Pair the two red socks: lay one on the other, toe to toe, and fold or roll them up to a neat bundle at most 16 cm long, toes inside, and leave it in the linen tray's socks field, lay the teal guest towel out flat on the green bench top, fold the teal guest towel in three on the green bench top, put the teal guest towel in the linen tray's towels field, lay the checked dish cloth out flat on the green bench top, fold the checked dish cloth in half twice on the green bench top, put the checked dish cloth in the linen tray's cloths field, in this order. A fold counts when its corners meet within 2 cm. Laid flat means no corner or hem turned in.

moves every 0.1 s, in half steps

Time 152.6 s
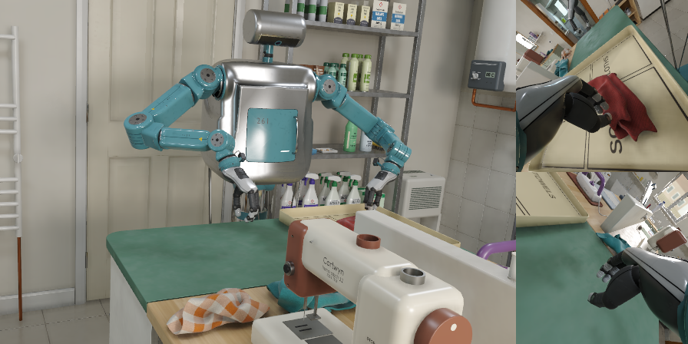C512 R500614626500600500567500426035t515522624i521572626m504572626e416566671 L611624702500600500568500574007t516462622i521441624m504438624e628568788

Lt499508503i500496502m500499501
L500502500i500498501
L500510500
L499520497
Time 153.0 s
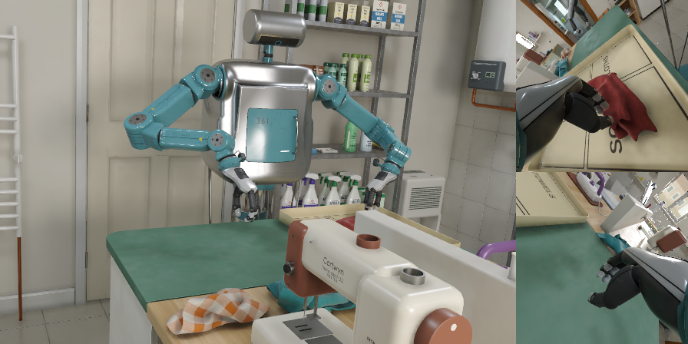C512 R500614626500600500567500426035t515521624i521572626m504572626e416566671 L611625702500600500568500574017t515469624i521437625m504437625e628568788

L498526499
L498526499
L498526499
L498524499
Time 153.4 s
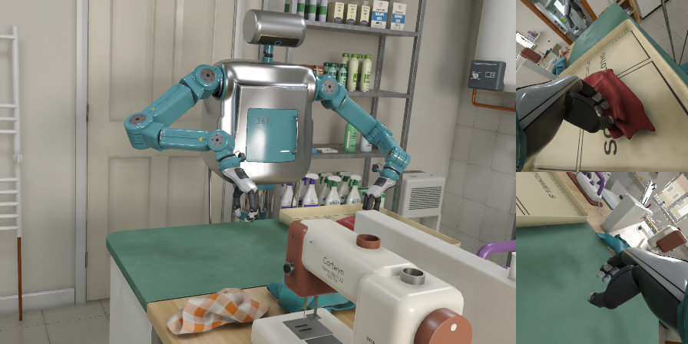C512 R500614626500600500567500426035t515522624i521572626m504572626e416566671 L610631702500600500568500574017t515469624i521437626m504437625e627571787

L500516500
hold
Li500499500
Lt500501500
Lm500499501
L499502502
hold
